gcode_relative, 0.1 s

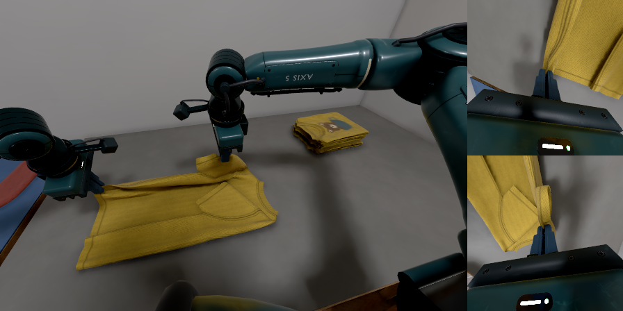R 467 -88 901, 21 0 -98, 98 0 21, 3. L 487 224 849, 35 0 -94, -94 0 -35, 3. Base. Head -14 39. Camera 112 -21 1193, 75 -19 -63, -25 -97 0

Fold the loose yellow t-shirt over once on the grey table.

T1 G91 G1 X-11.8 Y0.0 Z-4.5 A0.0 B-1.0 C0.0 S1.5
T2 G91 G1 X-4.4 Y0.3 Z-2.2 A-0.1 B-1.3 C0.0 S0.0
